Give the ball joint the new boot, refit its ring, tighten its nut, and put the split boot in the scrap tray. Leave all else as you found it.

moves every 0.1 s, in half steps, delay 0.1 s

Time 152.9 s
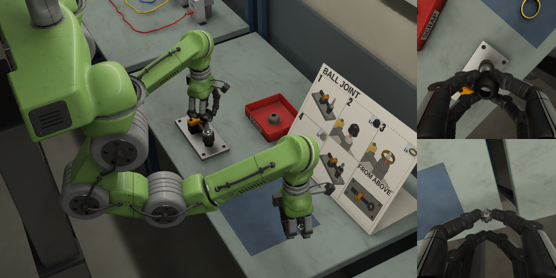C542 R527775466500600500518500402011t519487646i518514646m482505645r482495645e453735460 L474780586502600502450503413013t521512645i518483647m482486646r482512644e405736552

Ri499476488 L496510500507500496500i501538477m501535477r501473486
L496510500507500496500i501538477m501535477r501473486
L496510500507500496500i501538477m501535477r501473486
L497510499507500496500i501538477m501535478r502473487
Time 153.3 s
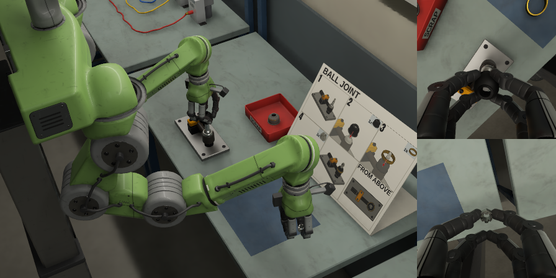C542 R527775466500600500517500402011t519487646i518514646m482505645r482495645e453734460 L473783586504600507450508414013t521512645i518483647m482486646r482512644e403739551

L497510499505502497500i501538477m501535477r502474487
L497510499505500497500i502538477m502535477r502474487
L497510499503500498500i502538477m502535477r502474487
L497510499i502538477m502536477r502474487
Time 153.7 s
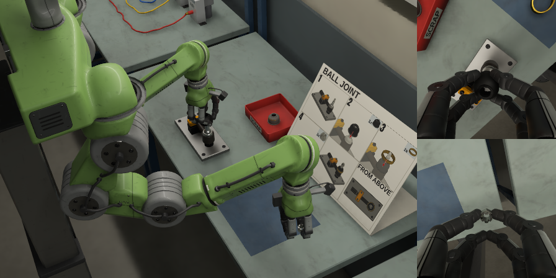C542 R527775466500600500518500402011t519487646i518514646m482505645r482495645e453734460 L473785586506599511450512414013t521512645i518483647m482486646r482512644e401742550

L498508501i502538476m502536477r502474487
L498508501i502538476m502536477r502474487
L497508499i502538476m502536477r502474487
L499508498i502538477m502536477r502474488
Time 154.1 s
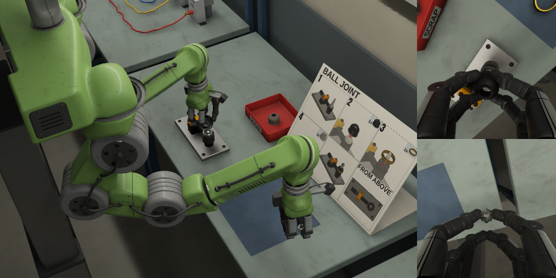C542 R527775466500600500518500402011t519487646i518514646m482505645r482495645e453734460 L473787586507599511450513414013t521512645i518483646m482486646r482512644e400743550

L499508498t496482491i502532482m502529482r502481492
L497508499t496484493i502529485m502526486r502485495
L497508499i502529485m502526486r502485495
L497506499i502529484m502526485r502485495
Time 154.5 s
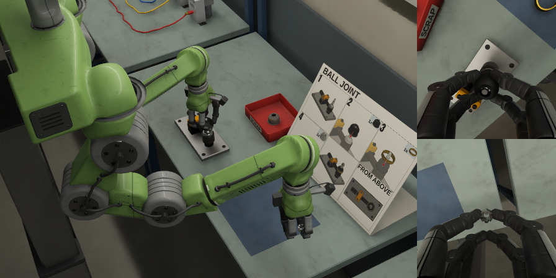C542 R527775466500600500518500402011t519487646i518514646m482505645r482495645e453734460 L473789586506599511450513414013t521513645i518483647m482486646r482512644e400744550

L498506501i502529484m502526486r502485495
L498506501i502529484m502526486r502485495
Lt496483492i502529484m502526486r502485495
Li502529484m502526486r502485495
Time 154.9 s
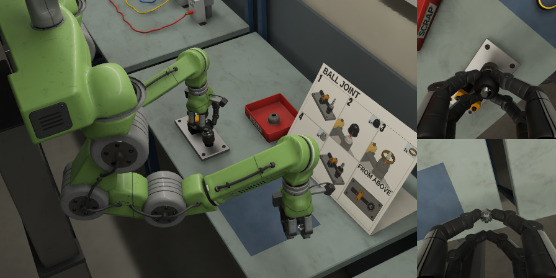C542 R527775466500600500518500402011t519487646i518514646m482505645r482495645e453734460 L473791586506599511450513414014t521513645i518483647m482486646r482512644e400744550

Li502529484m502526486r502485495
Li502529484m502526485r503486495
Li502529484m502526485r503486495
Li502529484m502526486r503486496
L499500498i502529484m502526486r503486496
Li502530484m502526486r503486496
Li502529484m502526486r503486496
Li502529484m503523487r503485495
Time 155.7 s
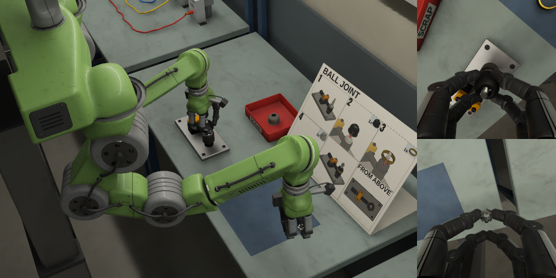C542 R527775466500600500518500402011t519487646i518514646m482505645r482495645e453734460 L473791586507599511450513414014t521513645i518484646m482488646r482513645e400744550

Lt496482491i502529484m503523487r503485495
Li503529484m503523487r503485495
Li503529484m503523487r503485495
L499500498i503529484m503523487r503485495
L499504498i503529484m503523487r503485495
L500506500i503529484m503523487r503485495
L500506500i503529484m503523487r503485495
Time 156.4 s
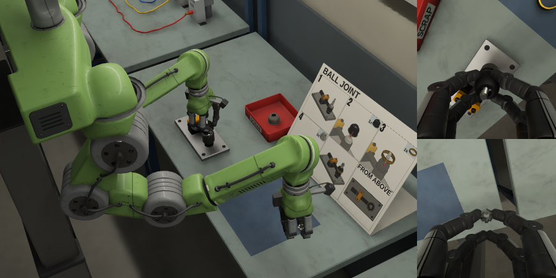C542 R527775466500600500518500402011t519487646i518514646m482505645r482495645e453734460 L473792586506599511450513414014t521513645i518484646m482488646r482513645e400745550

L500506500i503529484m503523487r503485495
L499506498i503529484m503523487r503485495
L497506499i503529484m503523488r503485495
L497506499i503530484m503523488r503485495
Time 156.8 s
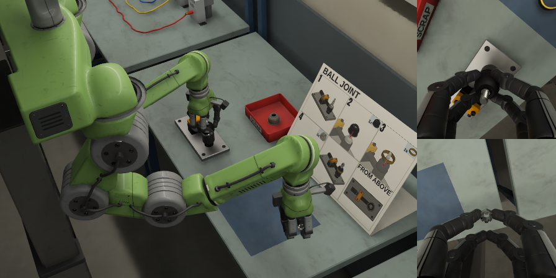C542 R527775466500600500518500402011t519487646i518514646m482505645r482495645e453734460 L474793586507599511450513414014t521513645i518484646m482488646r482513645e400745550

L496506500i503530484m503523488r503485495
L497506499i503530484m503523488r503485495
L497506499i503530484m503523488r503485495
L499504498i503530484m503523488r503485495
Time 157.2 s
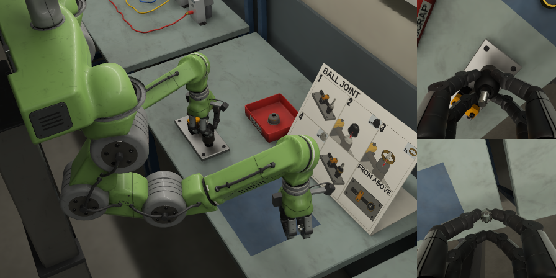C542 R527775466500600500518500402011t519487646i518514646m482505645r482495645e453734460 L474794586506599511450513414014t521513645i518484646m482488646r482513645e400746550

L499504498i503530484m503523488r503485495
L499506498t496479489i503533481m503526485r503482493
L499500498t496476486i503538476m503531481r503476490
Lt496475485i503539474m503532479r503475488
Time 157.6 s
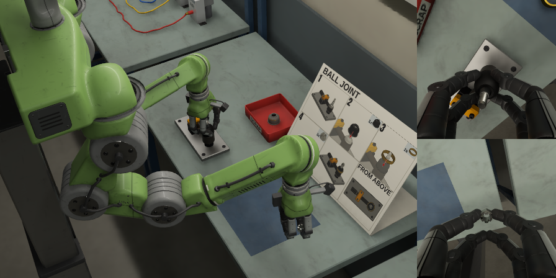C542 R527775466500600500518500402011t519487646i518514646m482505645r482495645e453734460 L473795586506599511450513414014t521513645i518483646m482488646r482512645e400746550

Li503539475m503532480r503475489
Li503539475m503532480r503475489
Li503539475m503532480r503475489
Li503539475m503532480r503475489
Li503539475m503532480r503475489
Lt496474485i503539475m503532480r503475489
L499500498i503539475m503532480r503475489
Li503539475m503532480r503475489
L499502498i503539475m503532480r503475489
Li503539475m503532480r503475489
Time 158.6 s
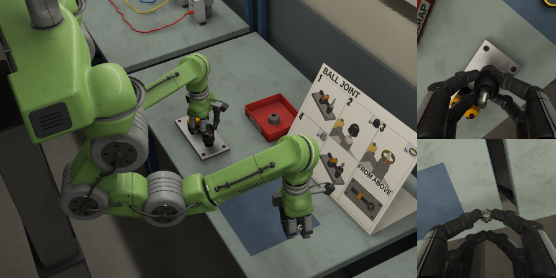C542 R527775466500600500518500402011t519487646i518514646m482505645r482495645e453734460 L473795586506599511450513414014t521513645i518483646m482488646r482512645e400746550

L499502498i503539474m503532480r503475489
L499504498i503539474m503532480r503476489
Li503539474m503532480r503476489
L499504498i503539474m503532480r503476489
Li503539475m503532481r503476490
L499506498i503539474m503532480r503476490
Li503539474m503532480r503476490
L499506498t496474484i503539474m503532480r503476490
Li503539474m503532480r503476490
L499508498i503539474m503532480r503476490
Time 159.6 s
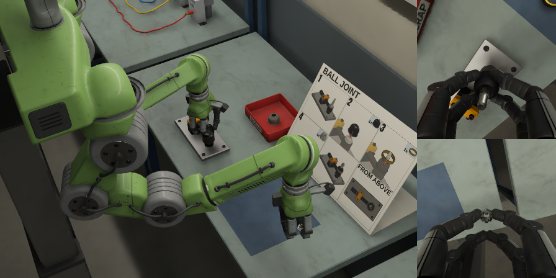C542 R527775466500600500518500402011t519487646i518514646m482505645r482495645e453734460 L473795586506599511450513414014t521513645i518483646m482488646r482512644e400746550

Li503539474m503532480r503476490
L499506498i503539474m503532480r504476490
L499506498i503539474m503532480r504477490
L500508500i503539474m504532480r504477490
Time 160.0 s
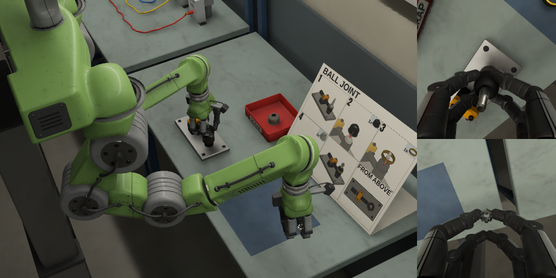C542 R527775466500600500518500402011t519487646i518514646m482505645r482495645e453734460 L473796586506599511450513414014t521513645i518483646m482488646r482512644e400746550

L500508500i503539474m504532480r504477491
Li503539474m504532480r504477491
L500508500i503540474m504532481r504477492
L500510500i503540474m504532481r504477492
Li503540473m504532480r504477491
L499512498i503540473m504532480r504477491
Li503540473m504532480r504477491
